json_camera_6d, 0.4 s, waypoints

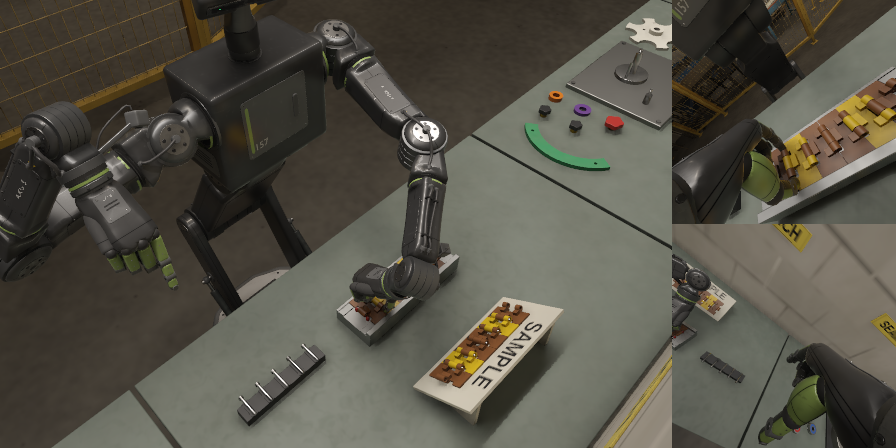R -275 54 847, 3 66 75, 70 53 -49, 72, tips 15 -12 123, 15 106 124, 6 44 75, -10 40 66, -21 39 60. L 84 161 1210, 2 66 75, 70 53 -48, 27, tips 16 -18 124, 15 -76 125, 7 -45 63, -10 -43 56, -22 -42 51. Base. Camera 1066, -3 -66 -75
{"right": {"position": [-0.275, 0.054, 0.847], "rotation": [0.718, -0.537, 0.443, 0.696, 0.528, -0.487], "gripper": 0.072, "thumb": [0.015, -0.012, 0.123], "index": [0.015, 0.106, 0.124], "middle": [0.006, 0.044, 0.075], "ring": [-0.010, 0.040, 0.066], "little": [-0.021, 0.039, 0.060]}, "left": {"position": [0.084, 0.161, 1.210], "rotation": [0.712, -0.540, 0.449, 0.702, 0.525, -0.481], "gripper": 0.027, "thumb": [0.016, -0.018, 0.124], "index": [0.015, -0.076, 0.125], "middle": [0.007, -0.045, 0.063], "ring": [-0.010, -0.043, 0.056], "little": [-0.022, -0.042, 0.051]}, "base": [0.000, 0.000, 0.000]}

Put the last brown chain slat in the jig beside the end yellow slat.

{"right": {"position": [-0.274, 0.056, 0.849], "rotation": [0.709, -0.542, 0.452, 0.705, 0.520, -0.482], "gripper": 0.069, "thumb": [0.015, -0.009, 0.124], "index": [0.015, 0.102, 0.125], "middle": [0.006, 0.044, 0.075], "ring": [-0.010, 0.041, 0.066], "little": [-0.021, 0.039, 0.060]}, "left": {"position": [0.083, 0.158, 1.208], "rotation": [0.711, -0.540, 0.450, 0.702, 0.525, -0.481], "gripper": 0.038, "thumb": [0.015, -0.011, 0.124], "index": [0.015, -0.082, 0.125], "middle": [0.007, -0.043, 0.074], "ring": [-0.010, -0.040, 0.063], "little": [-0.021, -0.040, 0.056]}, "base": [0.000, 0.000, 0.000]}
